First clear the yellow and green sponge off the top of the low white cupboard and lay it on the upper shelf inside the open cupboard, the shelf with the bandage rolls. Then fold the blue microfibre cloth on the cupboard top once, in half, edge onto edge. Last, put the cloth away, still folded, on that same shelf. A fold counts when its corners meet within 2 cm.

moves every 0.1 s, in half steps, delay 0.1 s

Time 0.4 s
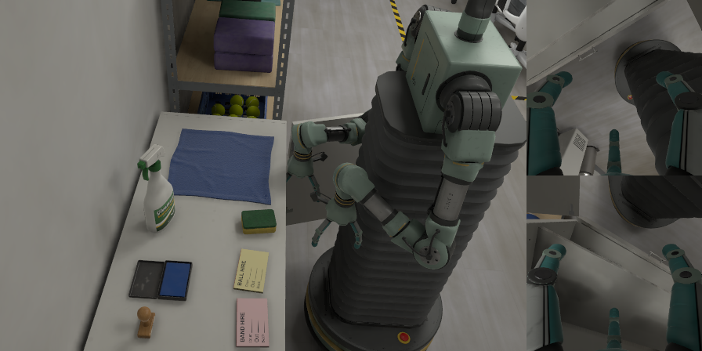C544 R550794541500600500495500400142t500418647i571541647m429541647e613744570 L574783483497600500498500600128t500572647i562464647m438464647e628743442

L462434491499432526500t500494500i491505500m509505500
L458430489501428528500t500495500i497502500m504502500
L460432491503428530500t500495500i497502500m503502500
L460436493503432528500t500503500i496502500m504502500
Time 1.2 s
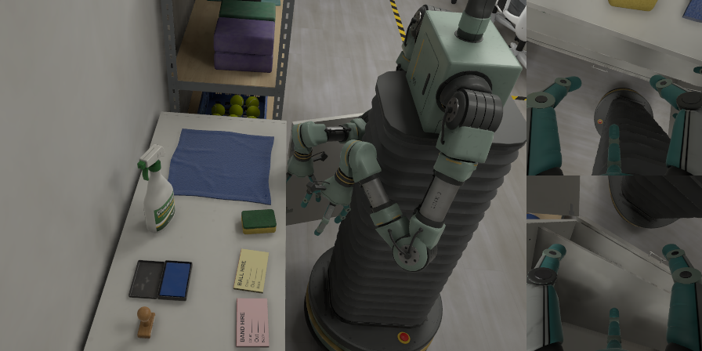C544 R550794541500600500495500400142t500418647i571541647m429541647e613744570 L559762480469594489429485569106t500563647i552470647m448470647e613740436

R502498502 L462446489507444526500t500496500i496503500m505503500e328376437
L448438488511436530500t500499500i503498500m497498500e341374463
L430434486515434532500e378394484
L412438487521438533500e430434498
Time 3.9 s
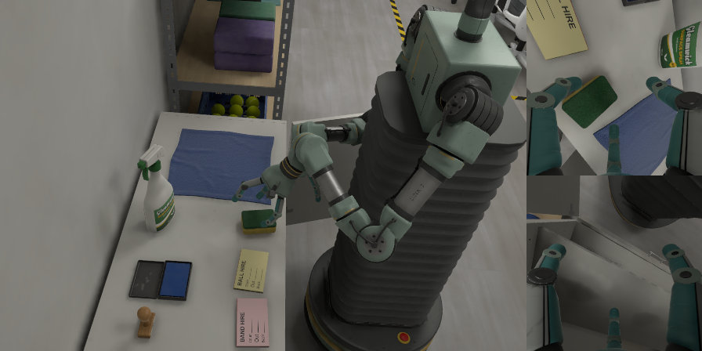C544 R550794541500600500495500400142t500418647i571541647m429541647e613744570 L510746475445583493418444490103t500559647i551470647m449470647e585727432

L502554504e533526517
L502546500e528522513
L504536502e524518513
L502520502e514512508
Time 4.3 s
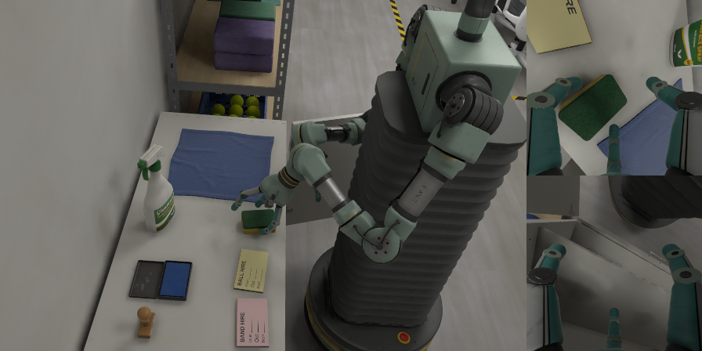C544 R550794541500600500495500400142t500418647i571541647m429541647e614744570 L510756476445583493418444490103t500559647i551470647m449470647e591731435

Le506504504
hold
hold
hold
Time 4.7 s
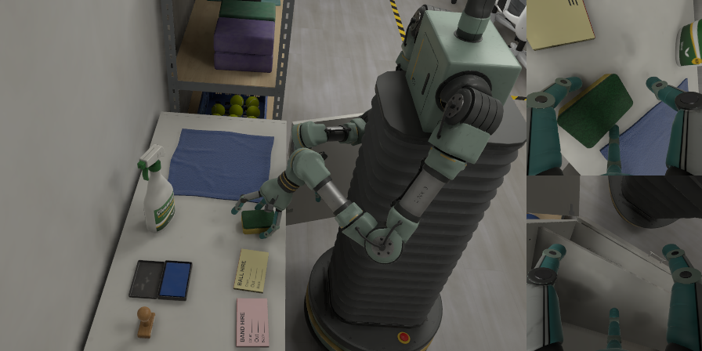C544 R550794541500600500495500400142t500418647i571541647m429541647e613744570 L510759476445583493418444490103t500559647i551470647m449470647e593732436

hold
Lt500495500i497502500m503502500
Lt500487500i490506500m510506500
Lm510506500
Li490506500m510506500
Li490506500m510506500
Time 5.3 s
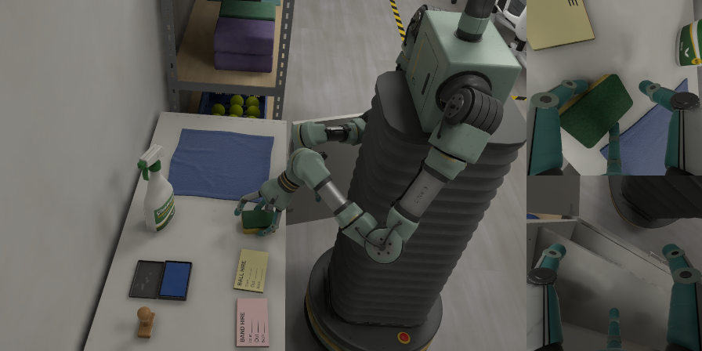C544 R550794541500600500495500400142t500418647i571541647m429541647e613744570 L510759476445583493418444490082t500547647i543475647m458475647e593732436

Lt500493500i490506500m510506500
Lt500488500i489506500m511506500
Lt500488500i490505500m510505500
Lt500494499i494502499m506502499
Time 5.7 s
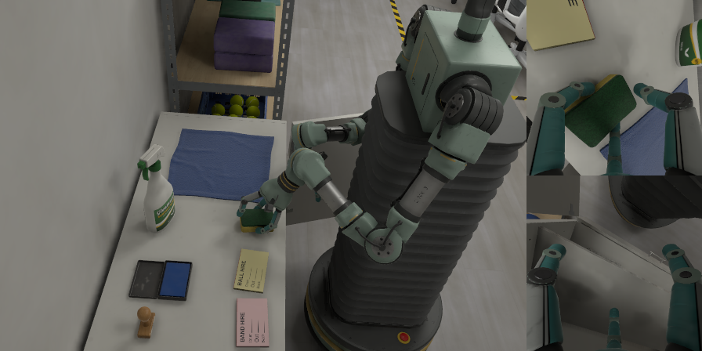C544 R550794541500600500495500400142t500418647i571541647m429541647e613744570 L510759476445583493418444490062t500538647i535481647m465481647e593732436

Lt500496499i493502499m506502499
Lt500494498i490504497m510504497
Lt500498500i495501499m505501499
Lt500495499i491504497m510504497
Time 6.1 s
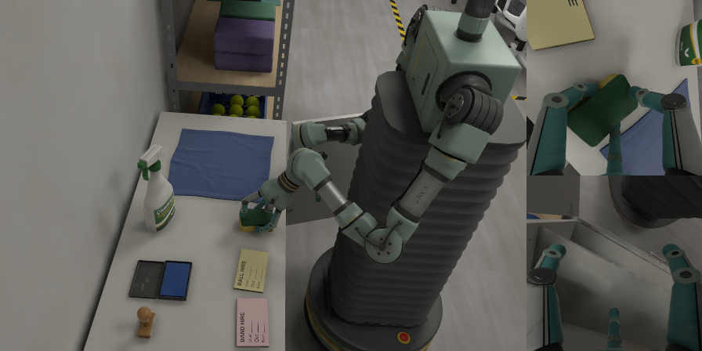C544 R550794541500600500495500400142t500418647i571541647m429541647e613744570 L510759476445583493418444490052t500531646i531484647m468484647e593732436

Lt500490497i483508494m517508494
L502492500t500487495i479510492m521510492
L502472500t500490497i482508494m517508494
L508446500t500496499i489504497m511504497
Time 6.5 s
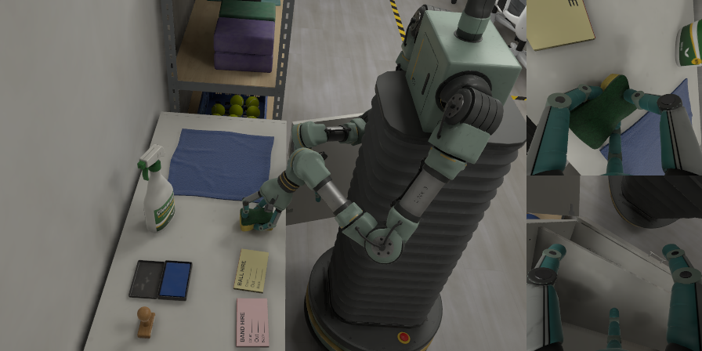C544 R550794541500600500495500400142t500418647i571541647m429541647e613744570 L510759476445583493418444490036t500523644i525488644m476488644e593732436

L534428499500500498500t500499501i494501499m506501499
L568428500500502492500t500501501i496500500m505500500
L604448497498504486500t500501501i496499500m504500500e484458439
L626472498497506482500t500501501i496499500m504500500e494460436
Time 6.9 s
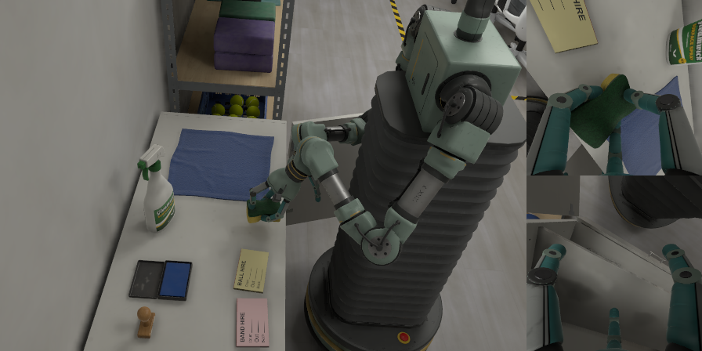C544 R550794541500600500495500400142t500418647i571541647m429541647e613744570 L517748475446584493416446490039t500524645i526488646m474487646e589728431

L638492496495506480500i496500500m504500500
L640506496495506478500i496500499m504500499
L628530492497502482500
L612558487496500488500t500501500i495500499
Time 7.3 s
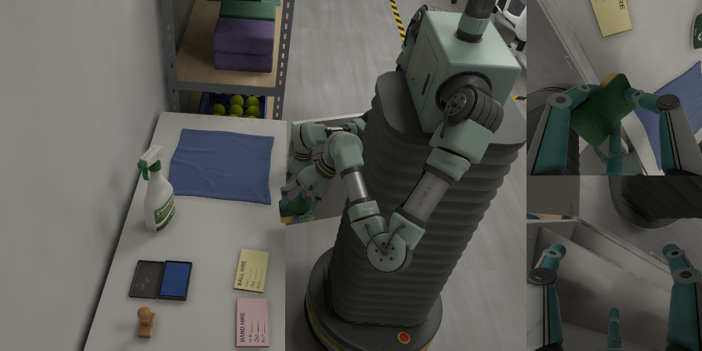C544 R550794541500600500495500400142t500418647i571541647m429541647e613744570 L540747475456589493411455495044t500526646i529486647m471486647e589722420

L583590479496498494500e616544486
L555612474496496502500m505501499e638550496
L525626469498492508500e644548506
L509634468500492512500i495500499m505500499e634540516
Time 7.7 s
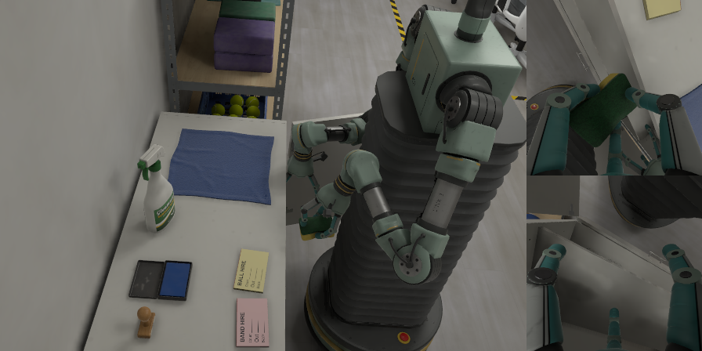C544 R550794541500600500495500400142t500418647i571541647m429541647e613744570 L554763470458590490410458494046t500527646i530485647m471486647e607727417

L497636468500492514500e613532523
L491636468500492516500e591526529
L481634471499492518500e567524536
L473630473499490518500e543524543
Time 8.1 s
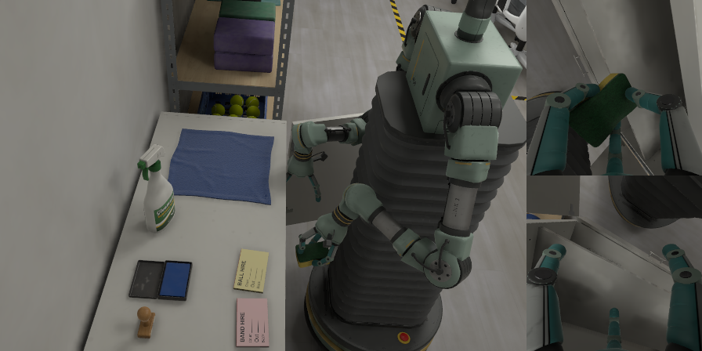C544 R550794541500600500495500400142t500418647i571541647m429541647e613744570 L553787464452587488414451490047t500527646i530485647m470485647e628734420

L455622477499492520500
L435608482499492522500
L408582493499494526500
L386554505499494526500
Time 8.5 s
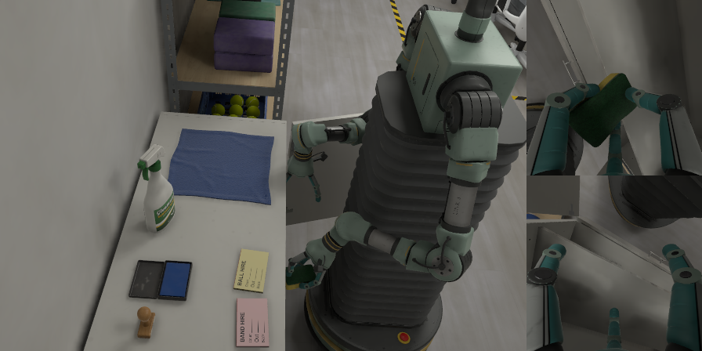C544 R550794541500600500495500400142t500418647i571541647m429541647e613744570 L544808460443581485420441486047t500527646i530485647m470485647e632738429

L370530512499496526500
L363518516499496526500
L367524516499498524500
L381536516499498522500
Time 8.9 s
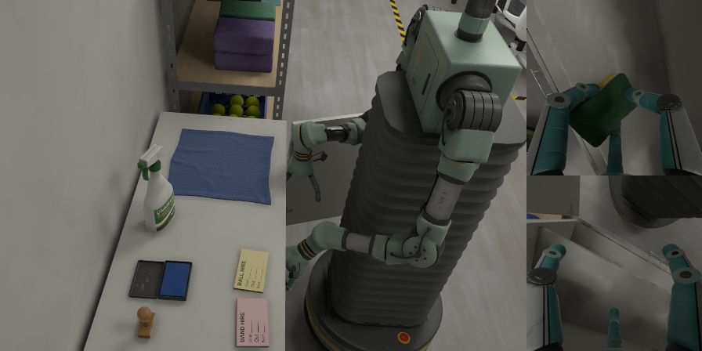C544 R550794541500600500495500400142t500418647i571541647m429541647e613744570 L522815461432571482431430484047t500527646i530485647m470485647e621743442

L420552514
L462558511
L492544506
R502496500 L500520504
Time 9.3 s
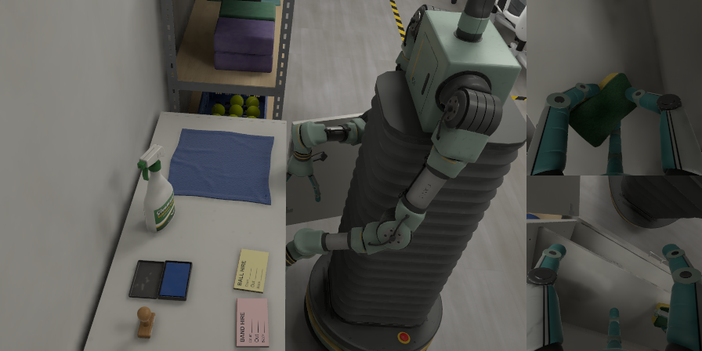C544 R550794541500600500495500400142t500418647i571541647m429541647e613744570 L508824463427566482436425484047t500527646i530485647m470485647e607743457

hold
hold
hold
hold
hold
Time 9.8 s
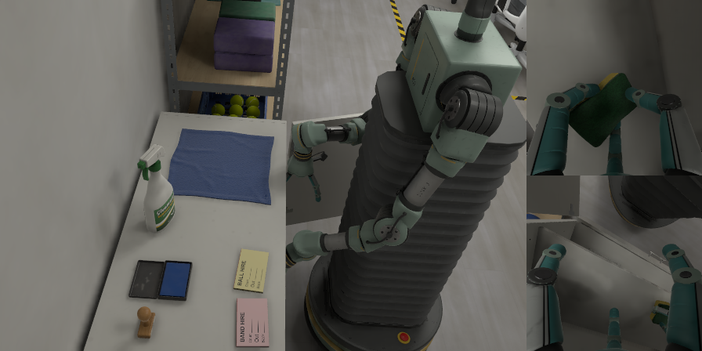C544 R550794541500600500495500400142t500418647i571541647m429541647e613744570 L508826463427566482436424484047t500527646i530485647m470485647e605743460

L502496500
hold
L502496498
hold
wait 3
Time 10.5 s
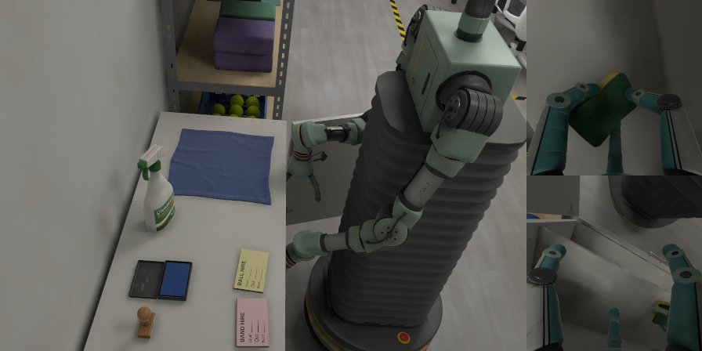C544 R550794541500600500495500400142t500418647i571541647m429541647e613744570 L508826463427566482436425484047t500527646i530485647m470485647e605743459

L502502502
L502506502
L502510502
L500510500
L502512500
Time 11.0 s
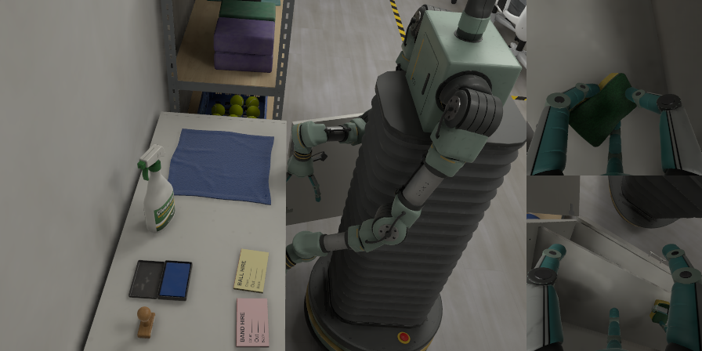C544 R550794541500600500495500400142t500418647i571541647m429541647e613744570 L508827463427566482437424484047t500527646i530485647m470485647e604743461

L502510502
L502512502t500505500i497499499m503499499
L502510500
L502508500i495499499m504499499
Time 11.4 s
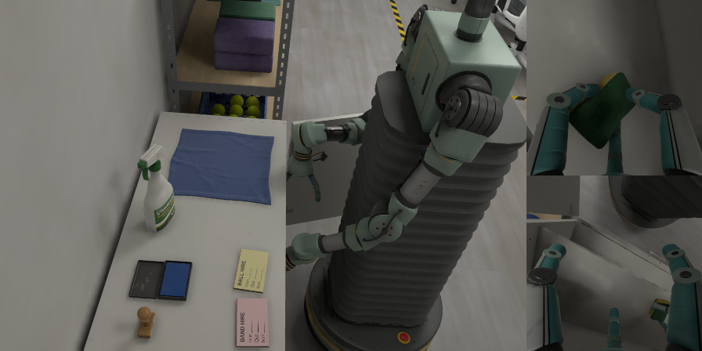C544 R550794541500600500495500400142t500418647i571541647m429541647e613744570 L508829463427565482437424484048t500528646i531485647m470485647e601742463

Lm506499499
Li493499499
Li492499498m507499498
L502496500t500503500i494498498m505497498
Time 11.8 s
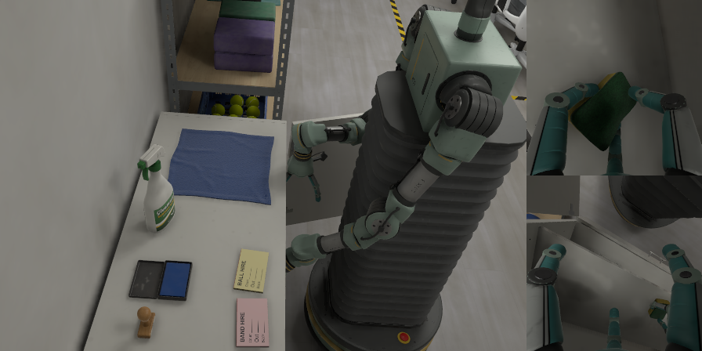C544 R550794541500600500495500400142t500418647i571541647m429541647e613744570 L508831463427565482437424484052t500532646i531484647m469485647e599741464

Lt500511500i503493499m497492499
L502494500t500519500i513487499m487486499
L502492500t500520500i519484499m481483499
L504492500i518485498m482485499
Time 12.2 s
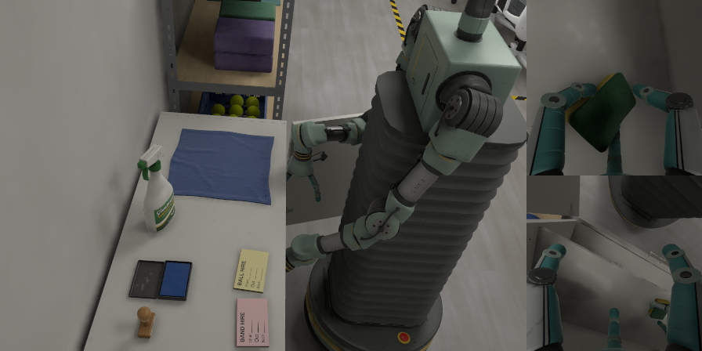C544 R550794541500600500495500400142t500418647i571541647m429541647e613744570 L508831463427565482437424484067t500543647i535480646m464479646e600741464

L506494500i516487498m484487499
Li513489499m487489499
L506498498
L506498498
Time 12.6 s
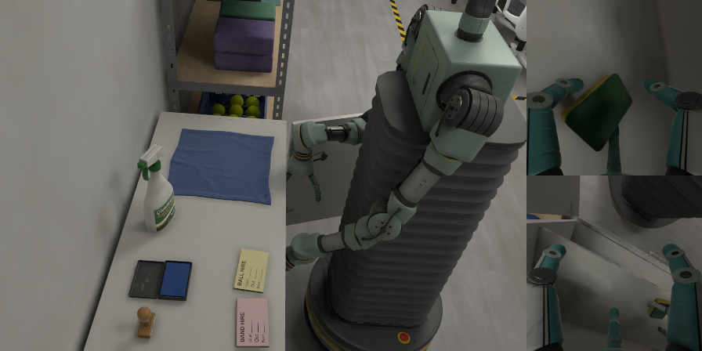C544 R550794541500600500495500400142t500418647i571541647m429541647e613744570 L508829463426565482437424484098t500556646i550471645m451471645e601742463

Lm493493500
L506498498i505493500m495494500
L510484496i504494500m496495500
L518466497i502495501m498496500
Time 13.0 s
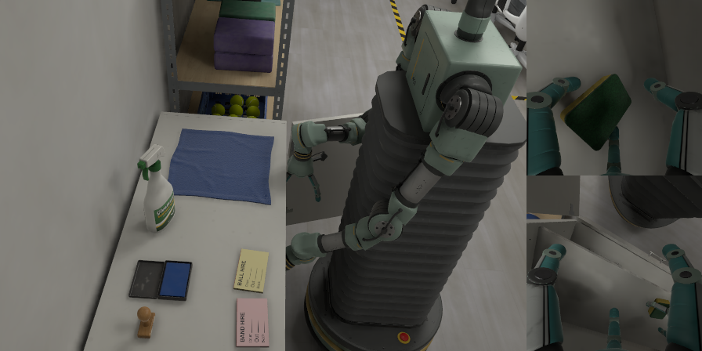C544 R550794541500600500495500400142t500418647i571541647m429541647e613744570 L508829463427565482437424484103t500556646i553469645m447469646e601742463

L522448497i500497501m500498501
L522440499i495505501m505505501
L518452501i494507501m506507501
L512472502i495506500
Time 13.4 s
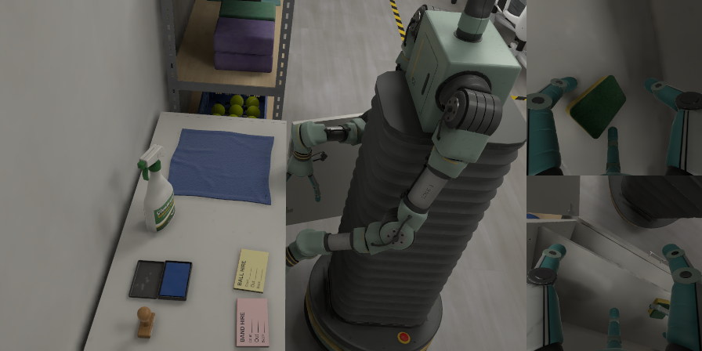C544 R550794541500600500495500400142t500418647i571541647m429541647e613744570 L511822462427566482436425484107t500556646i554466646m446466646e610744456

Lm503503500
hold
hold
R510496502500496502500t500501500i499499500m501499500 L524490497500502498500t500501500i498501500m501501500
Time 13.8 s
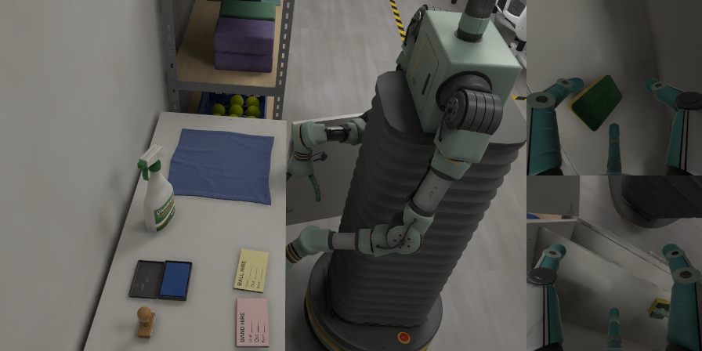C544 R550794541500600500495500400142t500418647i571541647m429541647e613744570 L512819463427566482436425484097t500556647i549471646m451472647e613744454

R520496503500492502500t500510500i492495500m508495500 L550484496500506496500t500493500i491506500m509505500
R534496503500486504500t500512500i490494500m510494500 L586476491502510490500t500490500i490507500m510506500
R542496503498482504500t500511500i491495500m509495500 L608470491502514488500t500490500i490506500m510506500
R546496505498480504500t500507499i491495499m509495499 L620466488502516486500t500490500i490506500m510506500
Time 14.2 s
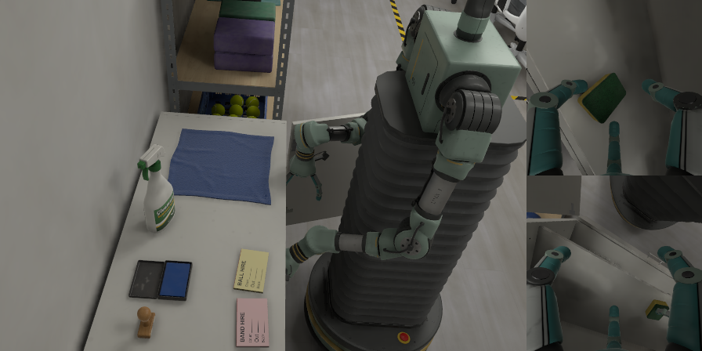C544 R552793541499600500499500400130t500427647i563536647m437536647e616745572 L519817462428568484434426485083t500550647i542476646m457475647e620744448

R546496507498478504500t500506500i491495500m509495500 L624464490502516484500t500489500i496502500m509505500
R546492507500476506500t500505500i491495500m509495500 L620456492502516484500t500495500i496502500m504502500
R544484511500472506500t500506500i490494500m510494500 L614446497503514482500t500495500i496502500m503502500
R538470513500466508500t500507500i490494500m510494500 L596428507503512480500t500495499i492504498m507504498e537454417
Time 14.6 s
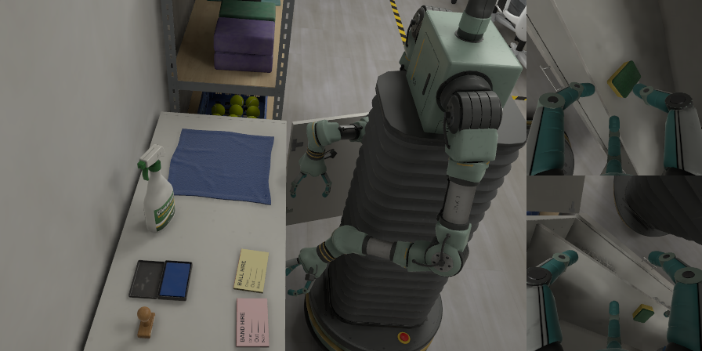C544 R560793542496600499512499401108t500436647i553530647m447530647e623746577 L540811460434574492426433491062t500539647i535480647m467481647e635740432

R531458519500460510500t500508500i490494500m510494500 L575408518501510478500t500498500i498501500m502501500e510458426
R521444523500454512500t500508500i490494500m510494500 L547392527501506478500t500494499i493504499m507504499e480468441
R513436524500452512500t500508500i490494500m510494500 L527382537501504478500t500501501i502499501m498499501
R505430528500452514500t500508500i490495500m510495500 L509376542501502478500
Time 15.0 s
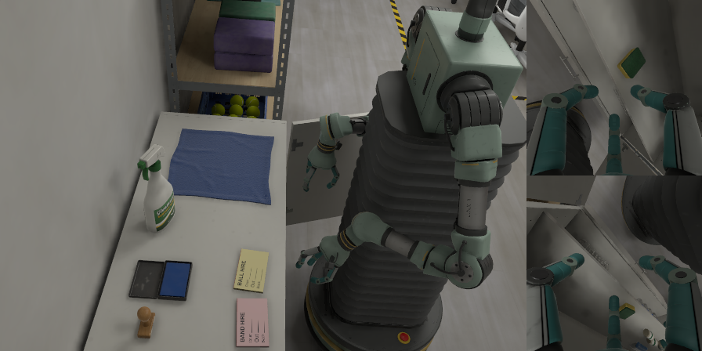C544 R566786545491600497535501406083t500445647i541523647m459523647e628746583 L555797462443582497418443495052t500534646i529483646m471483646e640732419

R499428528502452514500t500509500i495498500m505498500 L501374544501500478500
R493422530504450516500t500512500i496498500m504498500 L493374546501500480500t500501500
R485418530506448516500t500505500e456484553 L487376546503498482500
R473410531507446518500t500505499i490494498m510494498e419466586 L477378547502498484500e350482513
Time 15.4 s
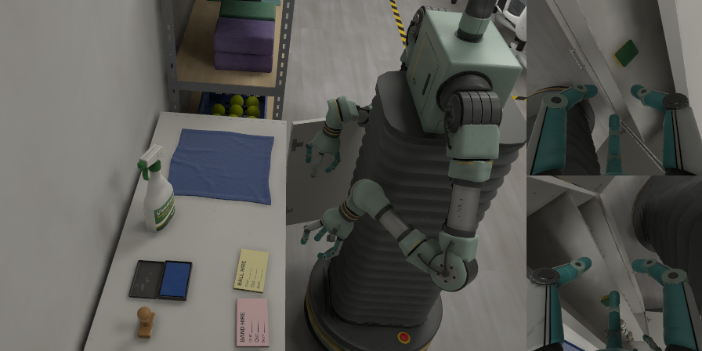C544 R565774550483598494561506421063t500457647i532519647m468519647e627746591 L557776470454589497411454495056t500536647i531482647m470483647e627731416

R461406537511446518500t500504500i500499500m500499500e380440618 L468380549502496486500e331466519
R451402541515444518500t500506499i495497498m505497498e358414632 L456384553502496488500e319452526
R443402542517444519500t500503500i504502500m496502500e358396624 L450390557
R429412542519446519500e375392600 L436406564500500496500
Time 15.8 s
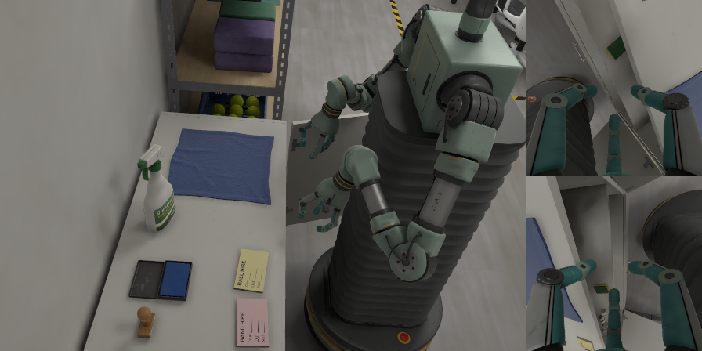C544 R559758555474596493582519446052t500463646i528516646m472516646e609737608 L553756478462592498408462493056t500536647i531482647m469482647e600726419

R417428539521450519500e406410567 L426426570500504502500
R405454535523456519500i502501501 L414460575500508506500
R399478529523464517500 L410488577498512512500
R397502525520474513500 L406514577497514518500
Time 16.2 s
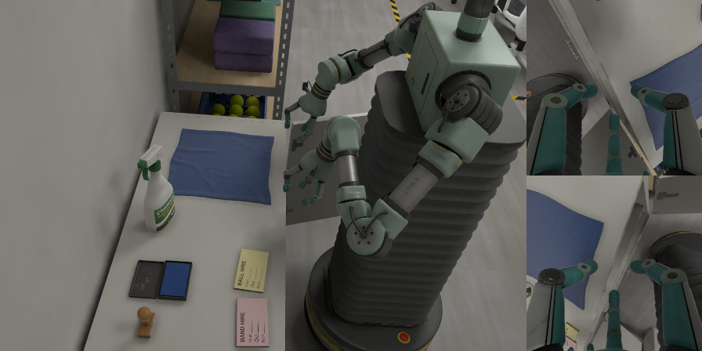C544 R544745562464593496591534476055t500464646i531518646m469517646e591721622 L540743490462593499408462495056t500536647i531482647m469482647e577718429

R401518521518480511500 L408528571499514520500
R415526515512488508500 L422536560501510520500
R436526510508492506500e495512476 L441534544502508516500
R464516505504496504500 L465522525
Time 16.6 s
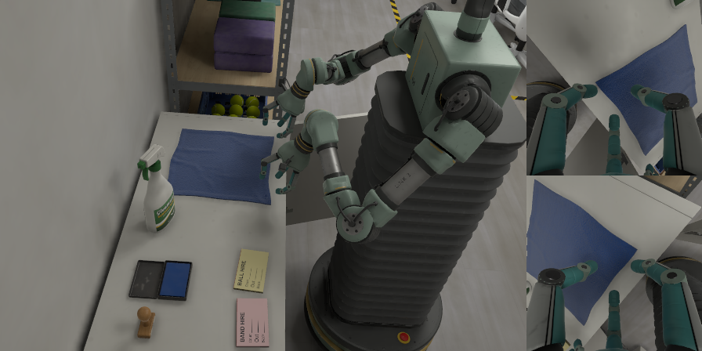C544 R526748566459591501591541494056t500464646i531518647m469518646e588722618 L523747502454589501412454503056t500536647i531482647m469482647e576724443

hold
hold
R502498498
L502498500500500502500
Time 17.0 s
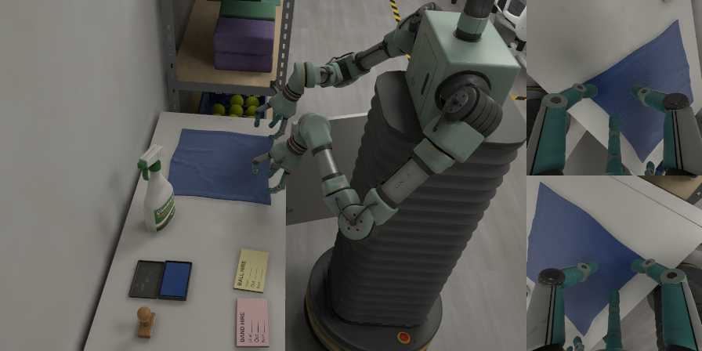C544 R521750567458591502591542496056t500464646i531518647m469518646e588723616 L519750506450587502414450504056t500536647i531482647m469482647e578728448

hold
hold
hold
hold
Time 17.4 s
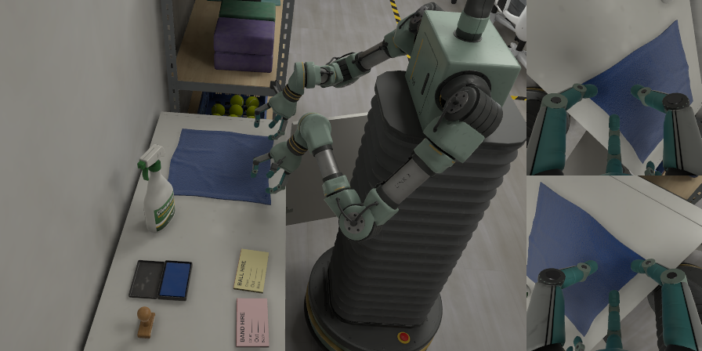C544 R521750567457590502590543496056t500464646i531518647m469518646e588723616 L519750506449586502414449504056t500536647i531482647m469482647e578728448

R504494498
R506494498
L502498498
hold
hold
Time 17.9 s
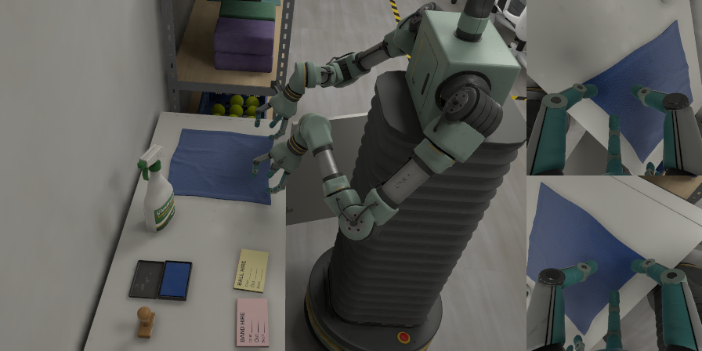C544 R522750567457590502590543496056t500464646i531518647m469518646e588723616 L519750506449586502414449504056t500536647i531482647m469482647e578728448

L502496498
hold
R500504498 L502504498
R500522500 L500522498e516510502
R498540500 L498540498e528520507
R498550502500502500500 L496548498e532524509
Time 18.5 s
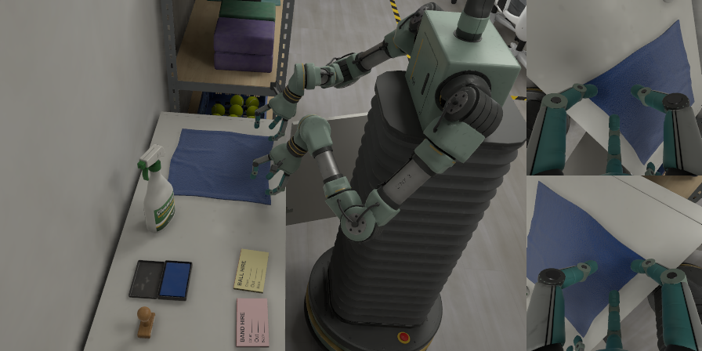C544 R521752567458591502590542496056t500464646i531518647m469518646e589723616 L518752505449586502414449505056t500536647i531482647m469482647e579729448

R496548500 L498546500e532524511
R498540500 L498538500
R500528500 L500526500
L502514498
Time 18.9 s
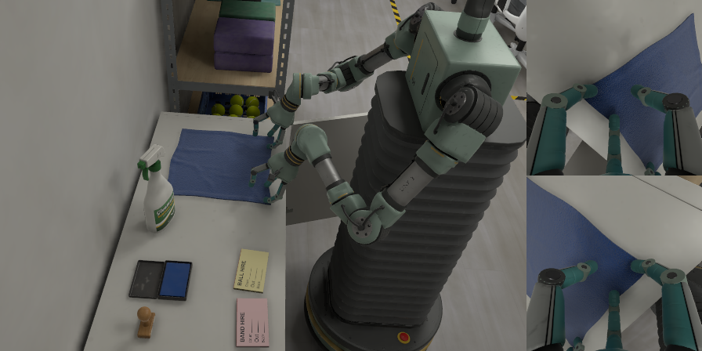C544 R521761567458591502590542495056t500464646i531518647m469518646e592726615 L518760505449586502414449504056t500536647i531482647m469482647e585732449

R502504500
Ri500501500m500501501
hold
Ri500502500 Lm500498500
R502502498t500504500i496499500m504499500 L502502500t500494500i496502500m505501500
R502504496 L502504504
